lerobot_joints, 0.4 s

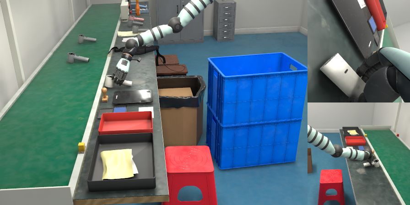R joints -10 43 38 -43 -39 -49, 638 266 34, 45 0 -89, 0 100 0, 32, tips 15 21 124, 22 68 125, 5 68 126, -13 67 122, -33 70 109. Torso joints 267. Base. Camera 477 2235 792, -2 -91 -42, -100 4 -4
{"j1.pos": -10.0, "j2.pos": 42.6, "j3.pos": 38.3, "j4.pos": -42.9, "j5.pos": -38.9, "j6.pos": -48.9, "grip.pos": 33, "thumb_x.pos": 15.5, "thumb_y.pos": 21.0, "thumb_z.pos": 124.2, "index_x.pos": 22.4, "index_y.pos": 68.0, "index_z.pos": 125.0, "middle_x.pos": 5.0, "middle_y.pos": 68.0, "middle_z.pos": 125.6, "ring_x.pos": -12.5, "ring_y.pos": 66.9, "ring_z.pos": 121.5, "little_x.pos": -33.0, "little_y.pos": 70.4, "little_z.pos": 109.4, "t1.pos": 266.7, "forward.pos": 0.0, "left.pos": 0.0, "turn_left.pos": 0.0}

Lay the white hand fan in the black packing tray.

{"j1.pos": -9.2, "j2.pos": 41.6, "j3.pos": 50.8, "j4.pos": -51.2, "j5.pos": -46.8, "j6.pos": -37.4, "grip.pos": 18, "thumb_x.pos": 17.3, "thumb_y.pos": 52.3, "thumb_z.pos": 114.3, "index_x.pos": 21.4, "index_y.pos": 53.8, "index_z.pos": 120.9, "middle_x.pos": 5.0, "middle_y.pos": 57.3, "middle_z.pos": 122.2, "ring_x.pos": -12.5, "ring_y.pos": 61.6, "ring_z.pos": 120.3, "little_x.pos": -33.1, "little_y.pos": 69.3, "little_z.pos": 109.4, "t1.pos": 266.8, "forward.pos": -0.1, "left.pos": 0.0, "turn_left.pos": 0.0}
